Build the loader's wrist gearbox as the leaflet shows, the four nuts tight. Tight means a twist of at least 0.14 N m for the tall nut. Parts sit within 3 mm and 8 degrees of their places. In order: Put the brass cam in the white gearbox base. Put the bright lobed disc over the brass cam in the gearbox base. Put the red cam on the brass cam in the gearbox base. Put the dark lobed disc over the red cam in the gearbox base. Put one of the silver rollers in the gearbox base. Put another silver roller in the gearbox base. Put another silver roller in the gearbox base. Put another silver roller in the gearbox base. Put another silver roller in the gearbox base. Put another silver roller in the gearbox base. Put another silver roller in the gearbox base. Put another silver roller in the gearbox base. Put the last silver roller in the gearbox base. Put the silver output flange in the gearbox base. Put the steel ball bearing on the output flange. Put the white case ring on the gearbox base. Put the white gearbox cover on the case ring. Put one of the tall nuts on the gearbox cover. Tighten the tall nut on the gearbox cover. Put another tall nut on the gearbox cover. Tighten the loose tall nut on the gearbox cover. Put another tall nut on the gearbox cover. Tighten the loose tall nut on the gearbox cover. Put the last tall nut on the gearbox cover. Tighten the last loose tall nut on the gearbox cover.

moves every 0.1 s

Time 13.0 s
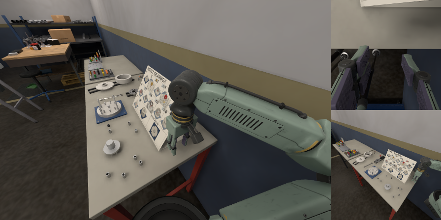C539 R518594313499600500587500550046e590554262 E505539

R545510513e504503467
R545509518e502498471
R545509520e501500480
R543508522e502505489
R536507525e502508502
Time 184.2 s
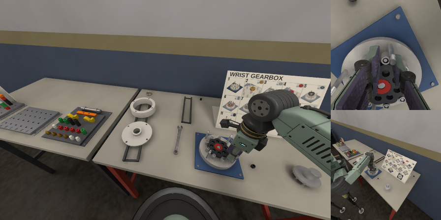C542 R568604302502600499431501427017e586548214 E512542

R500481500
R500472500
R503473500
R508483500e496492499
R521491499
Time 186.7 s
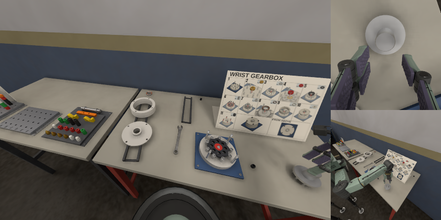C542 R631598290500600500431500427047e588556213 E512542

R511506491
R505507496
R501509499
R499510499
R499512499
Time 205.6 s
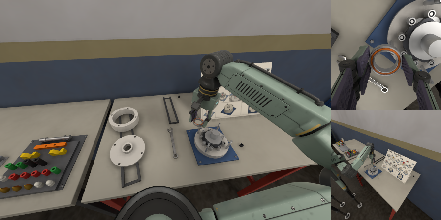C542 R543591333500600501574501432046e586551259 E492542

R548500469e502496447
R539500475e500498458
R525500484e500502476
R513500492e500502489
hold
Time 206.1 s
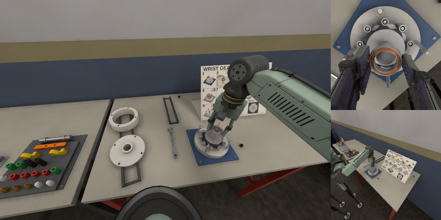C542 R558591324500600501574500432046e587552241 E492542

R501500499
hold
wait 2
R500502500
R500504500
R500506500501500500500
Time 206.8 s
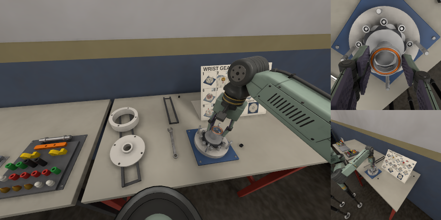C542 R558592323500600500574500432046e587552241 E492542

R499505500
R499504501
R499504501
R499505500
R499505500
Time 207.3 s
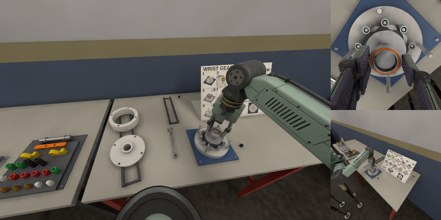C542 R557594324500600501574501432046e587554240 E492542

R499504500
R499504499
R499505499
R499506499
R500506500
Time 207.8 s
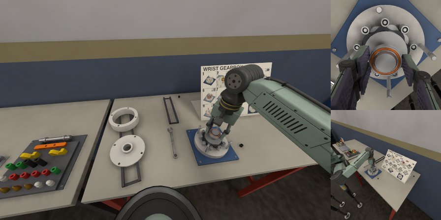C542 R557597323500600501574501432046e588555240 E492542

R500506500
R500505500
R500505500
R500505500
R500506501
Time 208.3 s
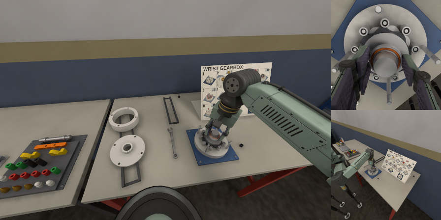C542 R557600323500600501574501432046e588557240 E492542

R500506501
R500505500
R500503500
hold
hold
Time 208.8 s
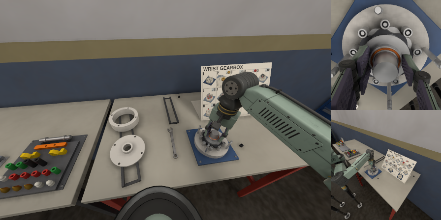C542 R557602324500600501574501432046e588558240 E492542

R500500500500500500515
R500500500500500500512
hold
hold
hold
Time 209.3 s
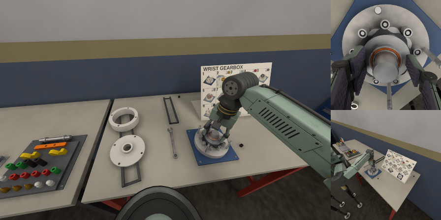C542 R557602324500600501574501432058e588558240 E492542

R500497500
R500493500e498493500
R500483499e497489500
R500472499499500500500e496485502
R500472500e496486504
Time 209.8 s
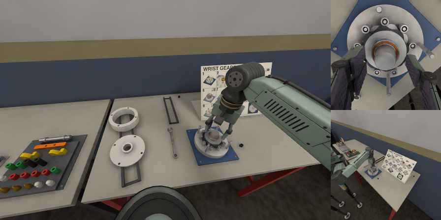C542 R557593323500600501574500432058e587554240 E492542

R499480500e497489503
R499491500
R500496500
hold
hold
hold
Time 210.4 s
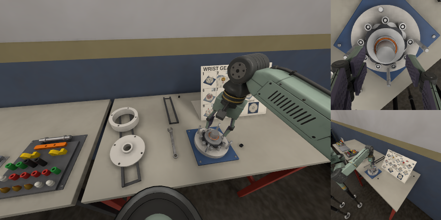C542 R557590323500600500574500432058e587551241 E492542

B499497500
B498490500
B496480500
B495471500
B494466500
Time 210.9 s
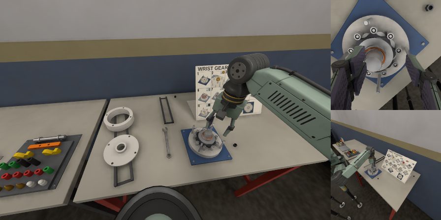C542 R557590323500600500574500432058e585551241 E492542

B494465500
B494467500
B495471500
B496480500
B498489500
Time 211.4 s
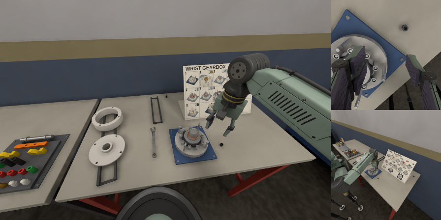C542 R557590323500600500574500432058e586551241 E492542

hold
hold
hold
hold
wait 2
R499497500500500500476
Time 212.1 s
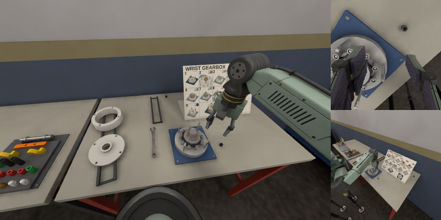C542 R557590323500600500574500432058e587551241 E492542

R497493500
R489490501500498500500
R479490504500496500500
R462494508500492500500
R448498512500489500500e495487532
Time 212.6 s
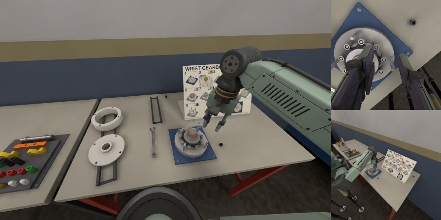C542 R551586324500600500576500435034e586548246 E492542

R438500514500488500500e492484540
R434501514500487500500e488484547
R433501512500487501500e486486549
R434501511500486501500e483489552
R436502512500486501500e482502560
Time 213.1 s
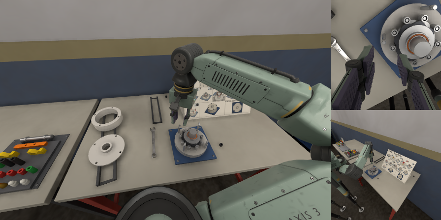C542 R515586331501600500590499456034e579540270 E492542

R436503515500486501500e476504563
R437503516500487501500e469499558
R434501515500487501500e463505562
R433500514501487501500e458507559
R431499514501486501500
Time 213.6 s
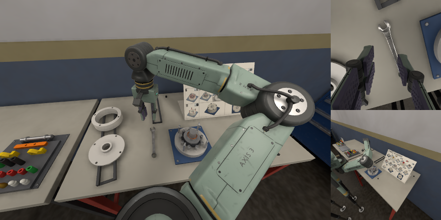C542 R481587339500600500598500479034e562542302 E492542

R434499512501487500500
R435498511501487500500
R436499513500486501500e445496533
R435499514500486501500e443497528
R436502514501487501500e441501525
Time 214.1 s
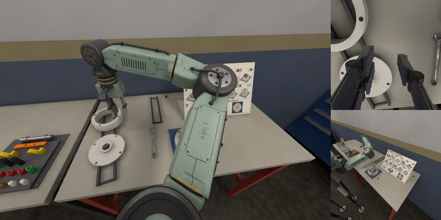C542 R448586345501600499600499503034e533540322 E492542

R434507514501487501500e439506522
R436515516501487501500e440511519
R438521517501487501500e441514515
R445522514501488501500
R453519510501490501500
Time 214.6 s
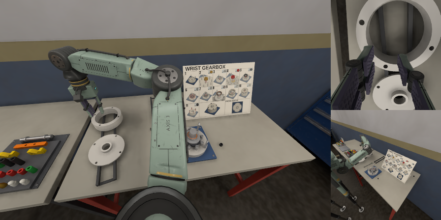C542 R418593352501600499597500524034e501545331 E492542

R471513507501494501500
R485508505
R496504503501499501500
hold
hold
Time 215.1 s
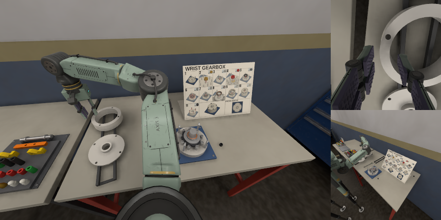C542 R407598354500600500595500532034e493549332 E492542

hold
R499504501
R499508502
R499514502
R500518501e502505502
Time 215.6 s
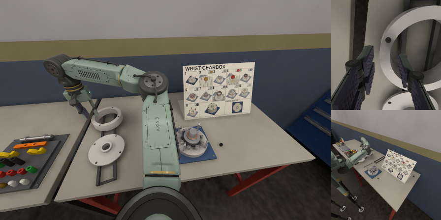C542 R407601355500600500595500532034e493551332 E492542

R500519500
R500517499
R500515499
R500514499
R500512499
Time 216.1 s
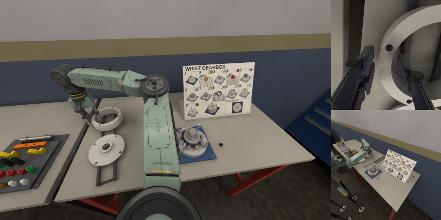C542 R407609354500600500595500531034e494554334 E492542

R500510499
R500506500
R501504500
hold
hold
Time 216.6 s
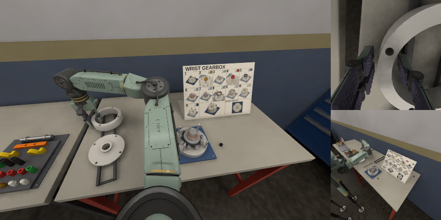C542 R407613354500600500595500532034e495556334 E492542

hold
R500500500500500500466
hold
hold
hold
hold
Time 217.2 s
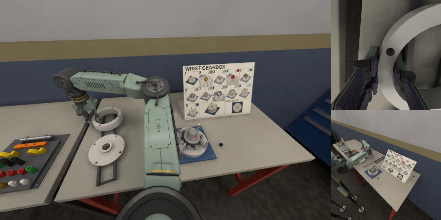C542 R407613354500600500595500531018e495556334 E492542

hold
hold
hold
R500498501
R500494501
R502483501500499500500e500489497
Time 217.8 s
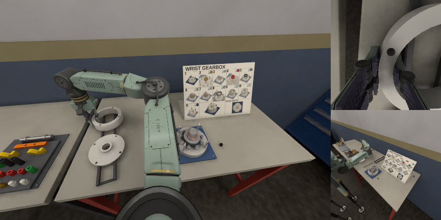C542 R407613354500600500595500531017e495556334 E492542

R505467500501497500500
R516454498501492499500
R530446493501485498500
R546453489501478498500e539480492
R557466486500472498500e551487491
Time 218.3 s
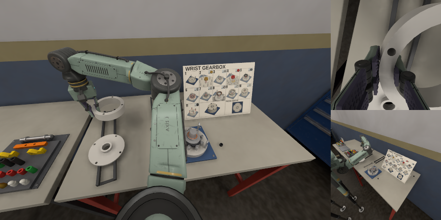C542 R415594352498600500589501546017e506547331 E492542

R563480486500468498500e557497490
R566489487500465497500e559505489
R566496486500465497500e558511487
R565499485500466498500e557513483
R567500484500466498500e560505473
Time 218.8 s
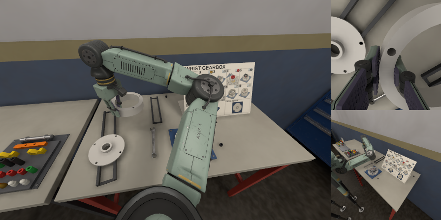C542 R451587345499600500542501591017e537551325 E492542

R566499484500466498500e558498465
R568498483501465498500e558494456
R568498483501466498500e556496451
R568498483501466499500e553497445
R567499484501466499500e548495439
